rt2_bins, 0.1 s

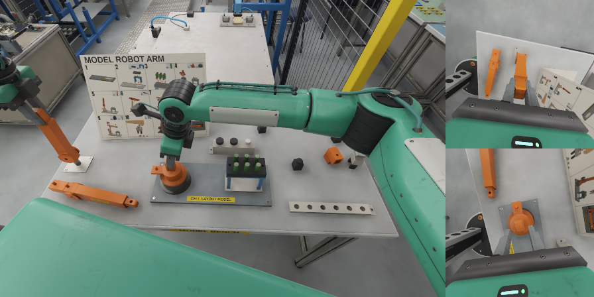R 411 262 143, -7 25 -97, 97 24 -1, 38. L 377 613 230, 0 0 -100, 96 27 0, 20. Base. Head 17 52. Camera 126 26 624, 59 18 -79, 29 -96 0

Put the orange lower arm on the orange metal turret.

0 131 115 135 127 131 120 167 127 118 134 129 133 126 255 128 128 128 128 128
